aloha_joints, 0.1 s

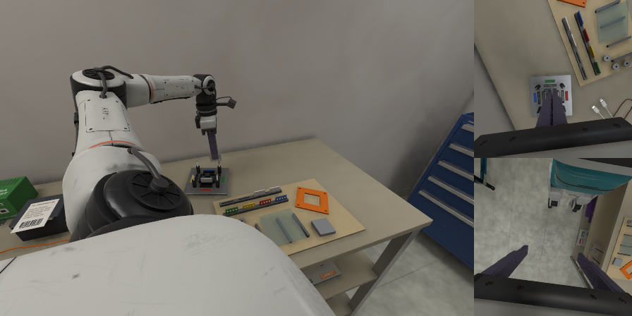R joints 125 30 -89 100 -56 102 -106, 371 -104 1206, 0 0 -100, 0 100 0, 128. L joints 54 109 -67 73 -72 80 -50, 243 715 990, 8 -3 -100, -27 -96 1, 2. Torso joints 404. Base. Head 70 33. Camera 101 84 1394, 29 79 -54, 94 -34 0
[0.945, 1.899, -1.174, 1.280, -1.257, 1.391, -0.878, 0.02, 2.189, 0.528, -1.552, 1.754, -0.976, 1.781, -1.844, 1.00, 0.404, 0.000, 0.000, 0.000, 1.220, 0.575]

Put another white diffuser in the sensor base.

[0.953, 1.842, -1.249, 1.065, -1.203, 1.367, -1.130, 0.00, 2.188, 0.526, -1.552, 1.752, -0.976, 1.781, -1.845, 1.00, 0.404, 0.000, 0.000, 0.000, 1.219, 0.575]
